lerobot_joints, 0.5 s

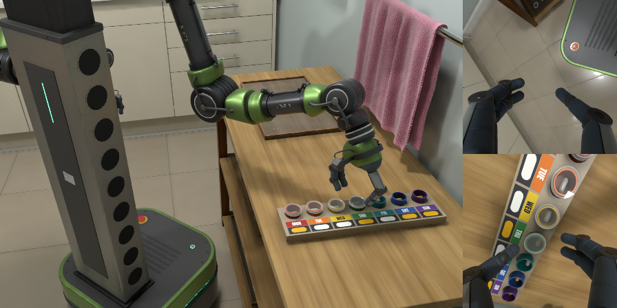R joints 86 11 99 -13 -74 -161, 92 -727 816, 1 3 -100, 28 96 3, 62, tips 0 -40 140, 12 40 141, -12 39 141. L joints 8 -43 123 0 -99 0, 188 236 687, 34 5 -94, -93 -14 -34, 49, tips 0 34 146, 12 -33 147, -12 -33 147. Torso joints 577. Base. Camera -733 -982 1482, 67 49 -55, 58 -81 -3
{"right_j1.pos": 86.2, "right_j2.pos": 11.3, "right_j3.pos": 99.1, "right_j4.pos": -12.7, "right_j5.pos": -74.1, "right_j6.pos": -160.5, "right_grip.pos": 49, "right_thumb_x.pos": 0.0, "right_thumb_y.pos": -40.1, "right_thumb_z.pos": 139.8, "right_index_x.pos": 11.5, "right_index_y.pos": 39.5, "right_index_z.pos": 141.3, "right_middle_x.pos": -11.5, "right_middle_y.pos": 39.2, "right_middle_z.pos": 141.0, "left_j1.pos": 8.3, "left_j2.pos": -43.4, "left_j3.pos": 122.9, "left_j4.pos": 0.0, "left_j5.pos": -99.5, "left_j6.pos": 0.1, "left_grip.pos": 39, "left_thumb_x.pos": 0.0, "left_thumb_y.pos": 33.8, "left_thumb_z.pos": 145.7, "left_index_x.pos": 11.5, "left_index_y.pos": -32.5, "left_index_z.pos": 146.8, "left_middle_x.pos": -11.5, "left_middle_y.pos": -32.5, "left_middle_z.pos": 146.8, "t1.pos": 577.1, "forward.pos": 0.0, "left.pos": 0.0, "turn_left.pos": 0.0}

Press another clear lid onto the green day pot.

{"right_j1.pos": 86.6, "right_j2.pos": 8.1, "right_j3.pos": 100.9, "right_j4.pos": -13.0, "right_j5.pos": -71.3, "right_j6.pos": -160.4, "right_grip.pos": 60, "right_thumb_x.pos": 0.0, "right_thumb_y.pos": -46.7, "right_thumb_z.pos": 145.5, "right_index_x.pos": 11.5, "right_index_y.pos": 46.2, "right_index_z.pos": 146.4, "right_middle_x.pos": -11.5, "right_middle_y.pos": 46.2, "right_middle_z.pos": 146.5, "left_j1.pos": 8.2, "left_j2.pos": -43.4, "left_j3.pos": 122.9, "left_j4.pos": 0.0, "left_j5.pos": -99.5, "left_j6.pos": 0.2, "left_grip.pos": 39, "left_thumb_x.pos": 0.0, "left_thumb_y.pos": 34.0, "left_thumb_z.pos": 145.7, "left_index_x.pos": 11.5, "left_index_y.pos": -32.5, "left_index_z.pos": 147.0, "left_middle_x.pos": -11.5, "left_middle_y.pos": -32.5, "left_middle_z.pos": 147.0, "t1.pos": 577.1, "forward.pos": 0.0, "left.pos": 0.0, "turn_left.pos": 0.0}
